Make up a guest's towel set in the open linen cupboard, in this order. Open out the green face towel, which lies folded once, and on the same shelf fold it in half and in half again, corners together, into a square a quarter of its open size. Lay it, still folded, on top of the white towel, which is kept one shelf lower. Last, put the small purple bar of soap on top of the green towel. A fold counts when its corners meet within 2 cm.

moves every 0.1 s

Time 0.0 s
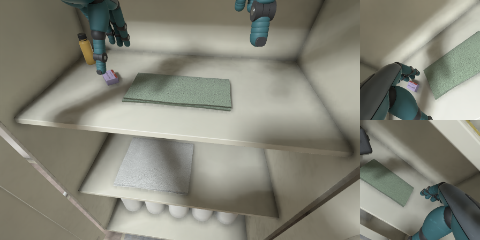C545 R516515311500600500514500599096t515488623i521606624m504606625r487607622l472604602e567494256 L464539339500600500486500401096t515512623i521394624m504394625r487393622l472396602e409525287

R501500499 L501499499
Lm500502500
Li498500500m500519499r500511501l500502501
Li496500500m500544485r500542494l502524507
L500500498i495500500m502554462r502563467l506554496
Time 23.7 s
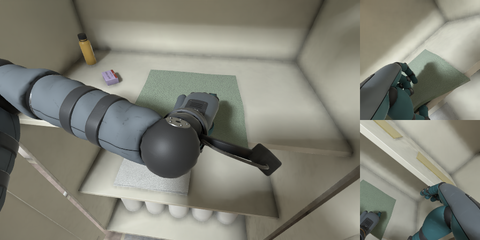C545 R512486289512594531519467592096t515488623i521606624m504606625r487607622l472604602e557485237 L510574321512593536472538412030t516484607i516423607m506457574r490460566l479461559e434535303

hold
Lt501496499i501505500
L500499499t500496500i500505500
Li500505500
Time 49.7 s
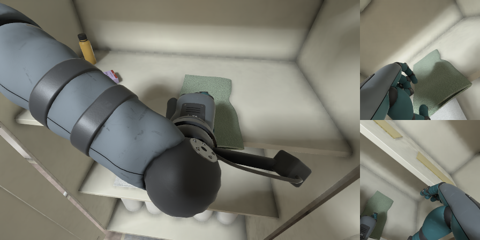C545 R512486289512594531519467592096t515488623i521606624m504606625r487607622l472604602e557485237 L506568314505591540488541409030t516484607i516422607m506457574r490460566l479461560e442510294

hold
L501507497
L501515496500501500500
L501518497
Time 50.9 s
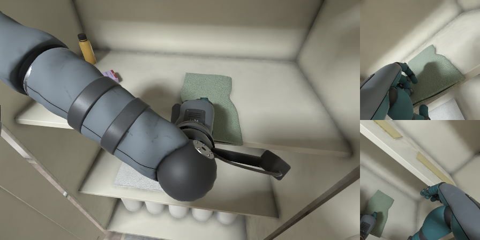C545 R512486289512594531519467592096t515488623i521606624m504606625r487607622l472604602e557485237 L507576320506591540488541409030t516484607i516422607m506457574r490460566l479461560e443515297

L500491499
L500495499
hold
L500499499
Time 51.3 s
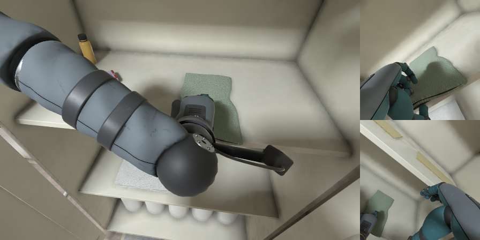C545 R512486289512594531519467592096t515488623i521606624m504606625r487607622l472604602e557485237 L507574320506591540488541409030t516484607i516422607m506457574r490460566l479461560e442514296

Lt500498499i500502500
Lt500495499i500505500
hold
Lt501496500i501505500
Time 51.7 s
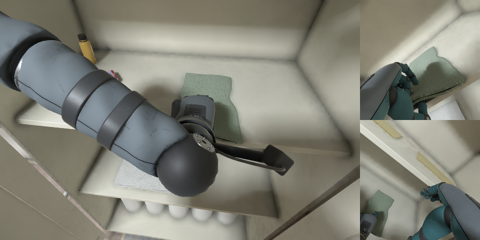C545 R512486289512594531519467592096t515488623i521606624m504606625r487607622l472604602e557485237 L507574320506591540488541409023t516480606i517427607m506457574r490460566l479461560e442514296

Li501505500
Lt500498500i500505500
Lt500498500i500504500
Lt500497500i500504500
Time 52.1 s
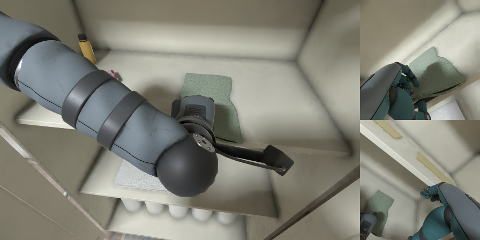C545 R512486289512594531519467592096t515488623i521606624m504606625r487607622l472604602e557485237 L507574320506591540488541409017t517477606i517433607m506457574r490460566l479461560e442514296

Lt501497500i501504500
Lt501496500i501504500
Lt500496500i500504500
Lt500496500i500504500
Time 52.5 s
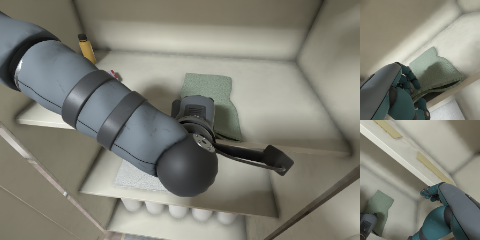C545 R512486289512594531519467592096t515488623i521606624m504606625r487607622l472604602e557485237 L507574320506591540488541409010t517472606i518438607m506457574r490460566l479461560e442514296

Lt500497500i500504500
Lt500497500i500505500
Lt500497500i500505500
Lt500496500i500505500
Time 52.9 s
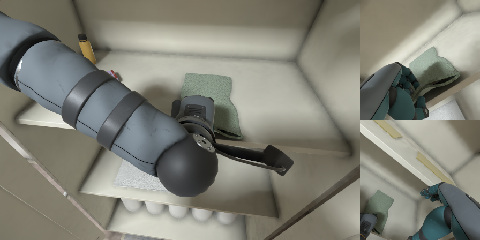C545 R512486289512594531519467592096t515488623i521606624m504606625r487607622l472604602e557485237 L507574320506591540488541409003t517468606i518443608m506457574r490460566l479461560e442514296

Lt500496500i500505500
Lt501496500i501505500
Lt501496500i501505499
Lt500500499i501506498
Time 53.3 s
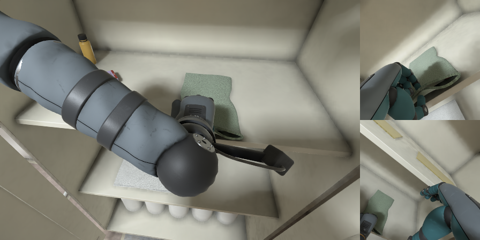C545 R512486289512594531519467592096t515488623i521606624m504606625r487607622l472604602e557485237 L507574320506591540488541409000t517466608i519446609m506457574r490460566l479461560e442514296

Lt500497498i500504498
Lt501493496i501507496m500500498r500500498l500500498
Lt501489495i502509494m500500497r500500497
Lt501489495i502510494m500500497r500500497l501500497
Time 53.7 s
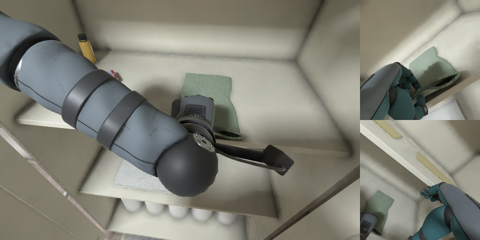C545 R512486289512594531519467592096t515488623i521606624m504606625r487607622l472604602e557485237 L507574320506591540488541409000t517465606i519448608m506456572r490460564l479461558e442514296

L500499500m500500497r500500497
L500494504498500500500m500500497r500500497l501499497
L500487508495500500500t501490495m500500497r500500497
L501483511493500501500m500500497r500500497l500500498
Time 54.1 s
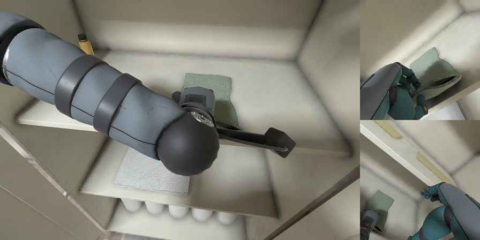C545 R512486289512594531519467592096t515488623i521606624m504606625r487607622l472604602e557485237 L507570323505593535488536407000t518465606i520448608m506456568r490460560l479460554e440513296

L501482513493500501500i501510494m500500497r500499497l500500498
L501482512493501501500m500500497l500500498
L501483511494501501500m500500497r499499498l500499498
L500490506497500500500t501489494
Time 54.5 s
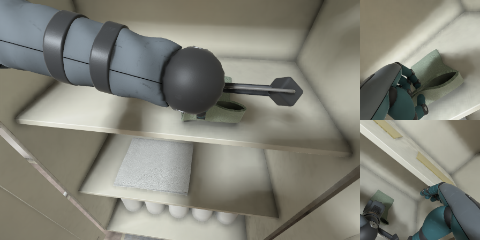C545 R512486289512594531519467592096t515488623i521606624m504606625r487607622l472604602e557485237 L508563328504596526487526404000t518465607i520448608m506456564r490459557l479460552e436512294

Lm500499498r500499499l500499499
Ll500499499
Lr500499499
L500500499r499499499
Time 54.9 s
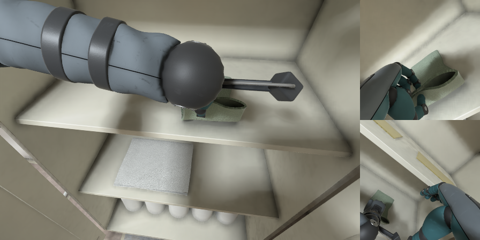C545 R512486289512594531519467592096t515488623i521606624m504606625r487607622l472604602e557485237 L508563328504596526487526404000t518465607i520448608m506455563r490458556l478458551e436512294

hold
hold
L500501499
hold
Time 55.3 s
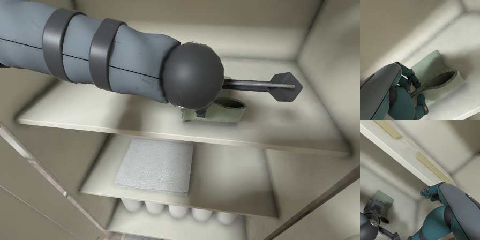C545 R512486289512594531519467592096t515488623i521606624m504606625r487607622l472604602e557485237 L508563328504596526487526404000t518465607i520448608m506455563r490457556l478458551e436513294

hold
hold
L501488509496500501500
L503477520493500502500
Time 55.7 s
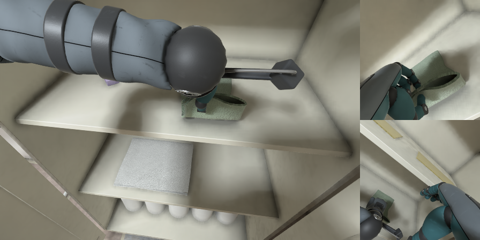C545 R512486289512594531519467592096t515488623i521606624m504606625r487607622l472604602e557485237 L508560331503597522487522403000t518465607i520448608m506455563r490457556l478458551e436512294

L504475531491500502500e508498500
L504479539490500501500e514502504
L504488545490500501500e520509510
L504500547492501501500e525514513
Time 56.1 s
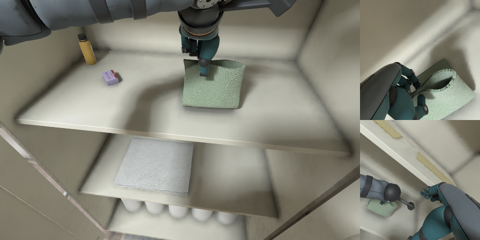C545 R512486289512594531519467592096t515488623i521606624m504606625r487607622l472604602e557485237 L510553348501600506486506401000t518465607i520448607m506455563r490457556l478458551e442513296

L504511545495501501500
L504519540497501500500
L503522531498501500500
L502521524499501500500
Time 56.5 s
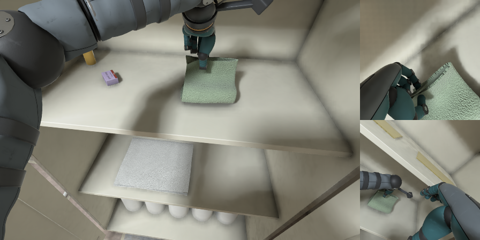C545 R512486289512594531519467592096t515488623i521606624m504606625r487607622l472604602e556485236 L512561364500600500484500401000t518465607i520448607m506455563r490457556l478458551e452522301

L501518517500501500500
L501514511
L500511507
L500508505500501500500
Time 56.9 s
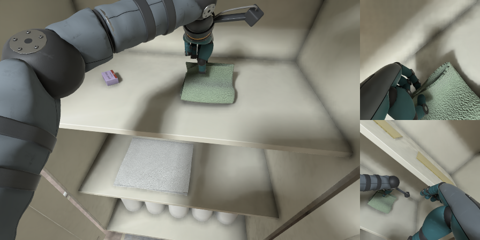C545 R512486289512594531519467592096t515488623i521606624m504606625r487607622l472604602e556485236 L512567370500600500483500401000t519465607i520448607m506455563r490457556l478458551e455527302

L500504503
hold
hold
hold
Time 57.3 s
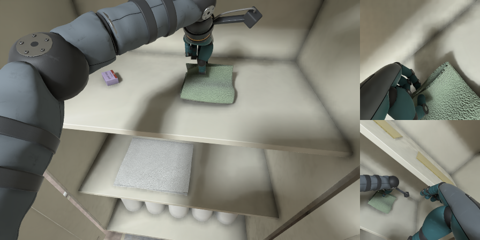C545 R512486289512594531519467592096t515488623i521606624m504606625r487607622l472604602e556485236 L512568370500600500482500402000t519465607i520448607m506455563r490457556l478458551e456528303

hold
hold
L499499498
hold
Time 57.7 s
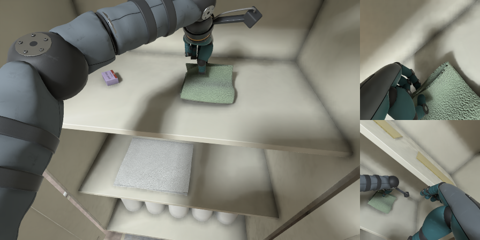C545 R512486289512594531519467592096t515488623i521606624m504606625r487607622l472604602e556485236 L512568370500600500483500402000t519465607i520448607m506455563r490457556l478458551e456528303

hold
L499499499
hold
hold
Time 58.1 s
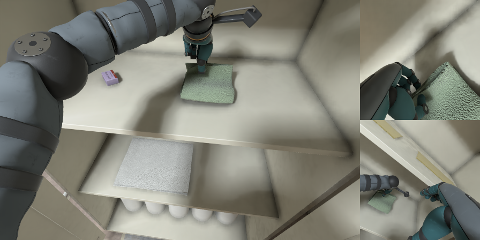C545 R512486289512594531519467592096t515488623i521606624m504606625r487607622l472604602e556485236 L512568370500600500483500402000t519465607i520448607m506455563r490457556l478458551e456528303

hold
L500502500
L500504501t500489494
Lt500493496i500503497m500500502r500501502l500501501
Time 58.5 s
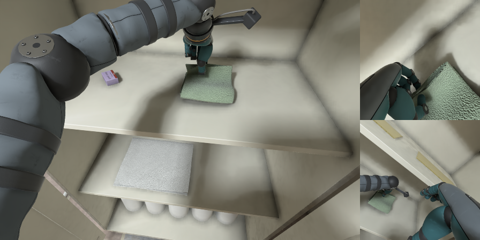C545 R512486289512594531519467592096t515488623i521606624m504606625r487607622l472604602e556485236 L512569371500600500483500402000t519465607i520448608m506455563r490457556l478458551e456528303

L499501499t499502498i498492499m500501506r500502507l501502506
Lt498507499i497486500m500503509r500501506l501502505
Lt499509501i498486501m500501508r500501503
Lt499507501r500500502l500500502
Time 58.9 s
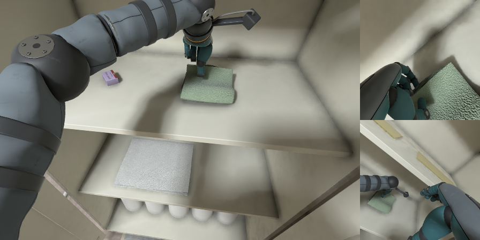C545 R512486289512594531519467592096t515488623i521606624m504606625r487607622l472604602e556485236 L512569371500600500483500402013t517473607i517433608m506457572r490459562l479461556e456528303

Lt500503500i500497500m500499503
Lr500500502l500500502
L500498499i500501500r500500502
L500489500t500499500r500500502l501500502
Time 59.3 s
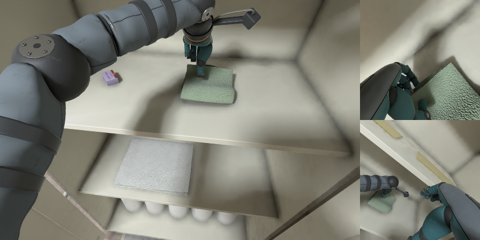C545 R512486289512594531519467592096t515488623i521606624m504606625r487607622l472604602e556485236 L512568371500600500483500402015t517474606i517432608m506457575r490459565l478461558e457528303

L500481500500501500500t499503500i499497500
L502479498500505500500t499508501i499491500
L503481496500510500500t498513505i498486505
L503488494501514500500t498512508i499487508
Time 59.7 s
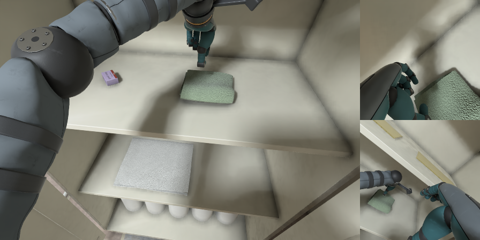C545 R512486289512594531519467592096t515488623i521606624m504606625r487607622l472604602e556485236 L513560371500600500472500404031t516484610i516420612m506457575r490459566l479461560e459526302

L503495492501516500500i499493507
L503498492500516500500e494500501
L504498492500516500500t499502502i500500501
L504498492500516500500t500501501
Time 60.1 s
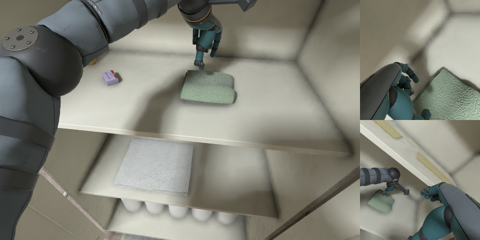C545 R512486289512594531519467592096t515488623i521606624m504606625r487607622l472604602e557485236 L515559368499600500449500414039t514490615i515416617m506457575r490459566l479461560e455526302

L504499492500516500500
L503498492500516500500
L503498492500514499500
L502499495500508499500
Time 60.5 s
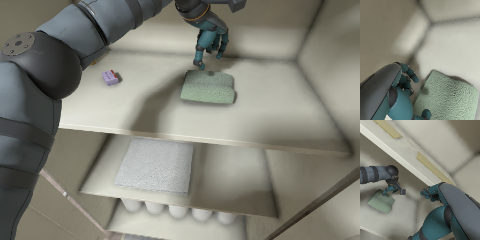C545 R512486289512594531519467592096t515488623i521606624m504606625r487607622l472604602e557485236 L517558365500600500432500427039t515490615i515416617m506457575r490459566l479461560e454528303

L500500498500503500500
L500500498
hold
L499500498500501500500t500502503i500497504
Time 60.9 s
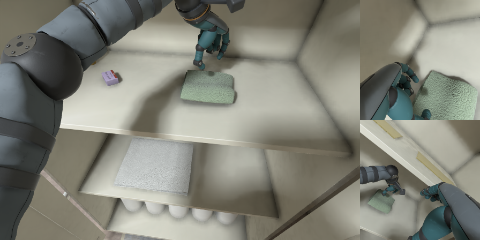C545 R512486289512594531519467592096t515488623i521606624m504606625r487607622l472604602e557485236 L517558365500600500431500428040t515491616i515416617m506457575r490459566l479461560e454528303

L499504499500506500500t503505507i500495507
L499508500500512500500t501503507i500496506
L499510500500515499500t500501504
L499510500500515499500t499500501
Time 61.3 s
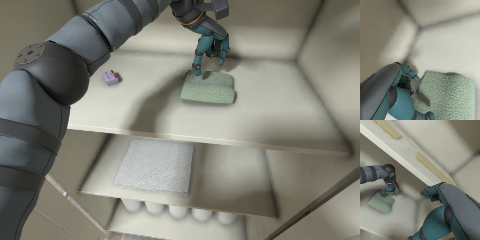C545 R512486289512594531519467592096t515488623i521606624m504606625r487607622l472604602e557485236 L517562366501600500419501442046t516494623i515410624m506457575r490459566l479461560e455531304

L499510500500514500500t499501500
L500511499500512500500
L500510498501510500500
L500509498501508500500
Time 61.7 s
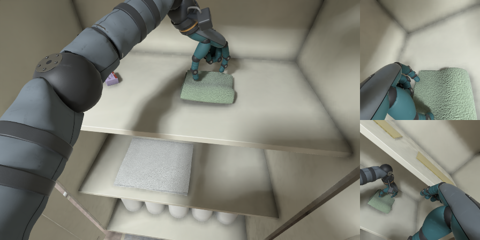C545 R512486289512594531519467592096t515488623i521606624m504606625r487607622l472604602e557485236 L517566366501600501410501457047t515495623i515411624m506457575r490459566l479461560e458535305

L499505498500504500500
hold
hold
hold
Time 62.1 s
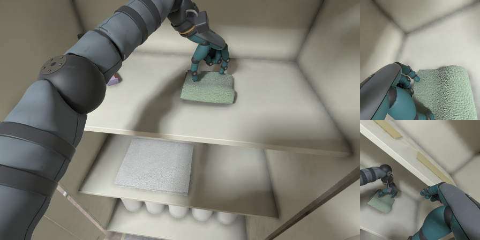C545 R512486289512594531519467592096t515488623i521606624m504606625r487607622l472604602e557485236 L517567366501600500409501459047t515495623i515411624m506457575r490459566l479461560e459535305

hold
hold
L499500497
hold
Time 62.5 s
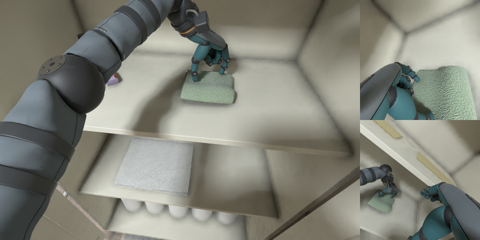C545 R512486289512594531519467592096t515488623i521606624m504606625r487607622l472604602e557485236 L517567366501600500409501459047t515495623i515411624m506457575r490459566l479461560e459535305

hold
hold
L499501498
L499503498
